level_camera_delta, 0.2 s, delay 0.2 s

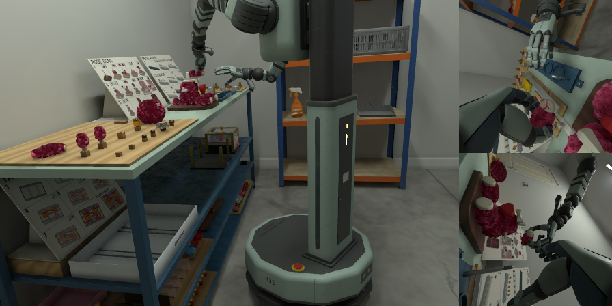R -52 127 1845, -90 37 22, -43 -67 -60, 81, tips 13 -11 103, 18 89 104, 3 90 105, -11 90 102. L -166 80 1759, -37 92 9, -26 -1 -97, 32, tips 13 -17 104, 20 -61 105, 5 -61 105, -8 -37 46. Base. Camera 1026, -2 28 96, 100 7 0

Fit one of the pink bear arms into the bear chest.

R500500500500500500500t500500500i500500500m500500500r500500500 L501530499500500501486t501484496i498509498m500509498r500500500 B500500500
